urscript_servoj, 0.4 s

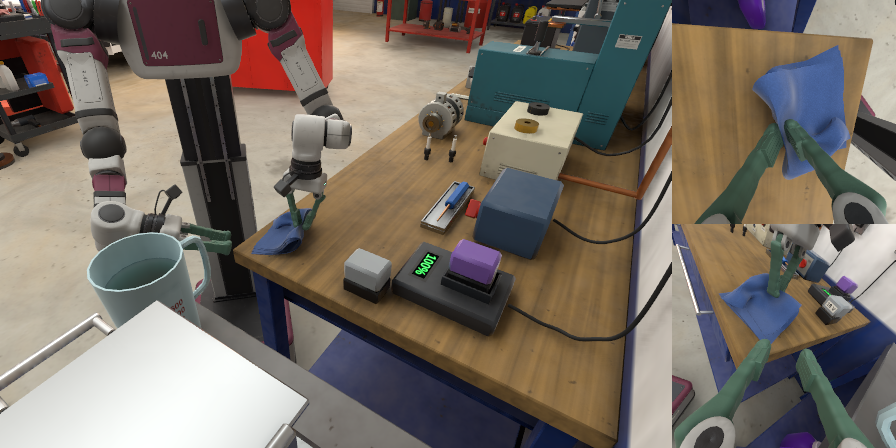R joints 28 -1 43 -107 75 -120, 458 55 935, 1 93 -37, 97 8 21, 34. L joints 14 25 99 -148 105 -17, 411 228 928, 10 -11 -99, -45 -89 5, 4. Torso joints 875. Camera 1132 157 1453, -79 16 -59, 20 98 0
servoj([0.4911, -0.0261, 0.7422, -1.8677, 1.3052, -2.0896]) # right
rq_move(168) # right
servoj([0.2523, 0.4293, 1.7192, -2.5844, 1.8315, -0.2901]) # left
rq_move(246) # left
set_torso([0.875])

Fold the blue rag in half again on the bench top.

servoj([0.4908, -0.0264, 0.7427, -1.8686, 1.3046, -2.0894]) # right
servoj([0.2819, 0.5252, 1.8391, -2.4309, 1.9099, -0.1758]) # left
rq_move(240) # left
